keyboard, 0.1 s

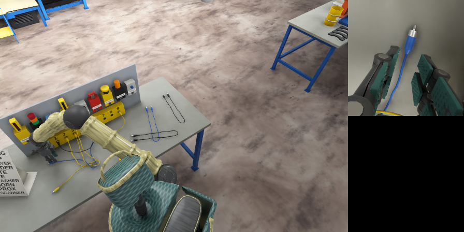R -801 1370 785, 0 100 0, -22 0 98, 30. Base. Camera 1433, 1 76 65, 100 -1 0

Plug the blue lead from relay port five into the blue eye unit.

> f3
